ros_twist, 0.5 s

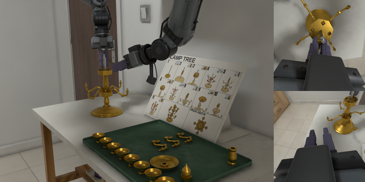R 278 -50 257, -10 92 -38, 99 11 1, 22. L 432 204 222, -12 -17 -98, -82 57 0, 11. Base. Camera -497 -855 450, 71 66 -25, 67 -74 -2

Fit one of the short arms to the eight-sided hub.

right_twist: {linear: {x: 0.000, y: 0.000, z: 0.000}, angular: {x: 0.00, y: 0.00, z: 0.00}}
right_gripper: {position: 0.022}
left_twist: {linear: {x: -0.001, y: 0.001, z: -0.011}, angular: {x: 0.00, y: 0.00, z: 0.00}}
left_gripper: {position: 0.000}
cmd_vel: {linear: {x: 0.000, y: 0.000}, angular: {z: 0.000}}
